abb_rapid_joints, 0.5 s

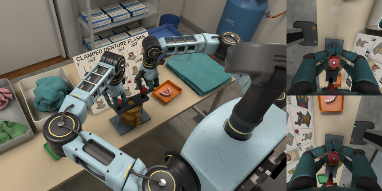R joints 96 29 -93 93 -85 89 59, 488 -85 184, 1 0 -100, -100 -8 -1, 0, tips 19 -10 127, 19 5 126, -19 19 130, -19 -22 131. L joints 93 29 -90 91 -87 92 65, 493 85 184, 0 0 -100, 100 5 0, 0, tips 19 9 127, 19 -5 125, -19 -20 130, -19 20 130. Torso joints 732. Base. Camera -21 401 900, 50 -46 -74, -62 -78 7
T_ROB_R: MoveAbsJ [96.3,29.2,-93.1,93.1,-85.0,89.3,59.0], vmax, fine, tool0;
T_ROB_R: g_MoveTo 0.0;
T_ROB_R: Set_thumb [18.6,-9.8,127.2];
T_ROB_R: Set_index [18.6,4.5,125.5];
T_ROB_R: Set_middle [-18.6,19.3,130.5];
T_ROB_R: Set_ring [-18.6,-21.7,130.7];
T_ROB_L: MoveAbsJ [93.4,28.6,-89.7,91.0,-86.9,91.7,65.3], vmax, fine, tool0;
T_ROB_L: g_MoveTo 0.0;
T_ROB_L: Set_thumb [18.9,9.2,127.0];
T_ROB_L: Set_index [18.6,-4.6,125.5];
T_ROB_L: Set_middle [-18.6,-20.3,130.4];
T_ROB_L: Set_ring [-18.6,20.1,130.2];
Set_torso [731.6];
Set_base [0.0,0.0,0.0];

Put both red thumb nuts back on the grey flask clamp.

T_ROB_R: MoveAbsJ [98.1,28.1,-94.9,96.5,-83.4,88.2,140.1], vmax, fine, tool0;
T_ROB_R: Set_thumb [18.6,-8.7,126.3];
T_ROB_R: Set_index [18.6,3.4,125.1];
T_ROB_R: Set_middle [-18.6,1.6,123.5];
T_ROB_R: Set_ring [-18.6,-2.3,123.5];
T_ROB_L: MoveAbsJ [92.5,24.1,-88.6,84.4,-88.3,92.5,-13.4], vmax, fine, tool0;
T_ROB_L: g_MoveTo 0.4;
T_ROB_L: Set_thumb [18.9,8.1,126.5];
T_ROB_L: Set_index [18.6,-2.6,124.7];
T_ROB_L: Set_middle [-18.6,-2.5,123.7];
T_ROB_L: Set_ring [-18.6,2.7,123.8];
Set_base [0.0,0.1,0.0];
